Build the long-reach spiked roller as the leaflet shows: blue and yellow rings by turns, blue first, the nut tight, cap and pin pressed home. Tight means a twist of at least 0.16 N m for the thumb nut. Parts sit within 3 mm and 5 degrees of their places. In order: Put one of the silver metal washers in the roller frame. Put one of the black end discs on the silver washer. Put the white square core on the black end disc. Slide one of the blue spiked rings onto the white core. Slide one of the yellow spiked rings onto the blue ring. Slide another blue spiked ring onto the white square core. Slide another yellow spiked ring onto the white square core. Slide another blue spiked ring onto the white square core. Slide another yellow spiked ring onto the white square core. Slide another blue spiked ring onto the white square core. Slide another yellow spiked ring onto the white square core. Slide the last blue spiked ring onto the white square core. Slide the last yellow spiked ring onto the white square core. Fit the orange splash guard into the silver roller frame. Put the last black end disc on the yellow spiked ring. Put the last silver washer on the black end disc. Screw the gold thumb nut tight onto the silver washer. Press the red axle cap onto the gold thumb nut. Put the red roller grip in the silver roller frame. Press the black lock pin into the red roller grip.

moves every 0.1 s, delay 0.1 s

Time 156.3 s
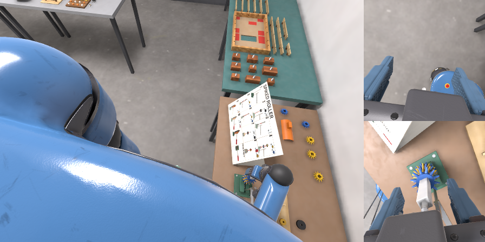C564 R586701276506599511589500453069e542650200 L407675333508591542598500482094e464651267

R496491493 L512492513499493500500
R495489490 L517489519499489500500
R494487487 L521487522498487500500
R493485486 L522486524498487499500
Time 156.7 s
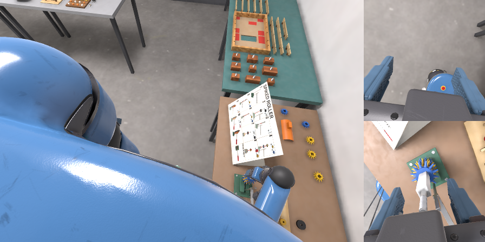C564 R584697272506599511589500453069e540649196 L413672339502591540600500495094e464651266

R493486487 L522486524498487499500
R494489491 L522486524498487500500
R496493494 L521486524498487500500
L520487523498488499500
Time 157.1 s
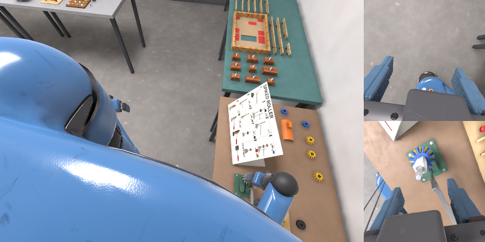C564 R581691268506599512589500453069e538648193 L423665350494593537599500515094e459652270

R500499499 L518489520498489499500
L514491515499492499500
L510493510499495499500
L505496504500497500500
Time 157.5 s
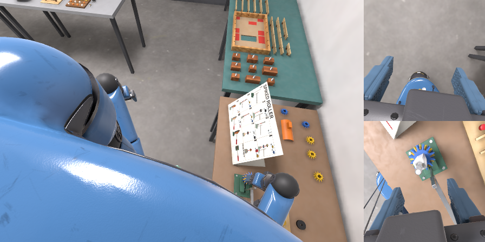C564 R581691267506599511589500453069e538647192 L430661358490594533595500530094e456651277

hold
L500500500500500500500
hold
L500500500
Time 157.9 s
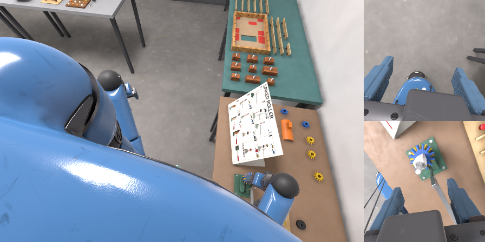C564 R581691267506599511589500453069e538648193 L431660359489594533595500532094e457651278

B500501498
B500503493
B501505487
B501508482
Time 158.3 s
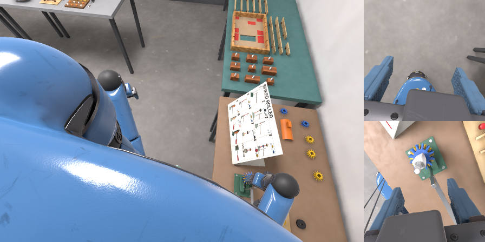C564 R581691267506599511589500453069e537648193 L431660359489594533595500532094e456651278

B502510477
B502512472
B502513468
B502515463
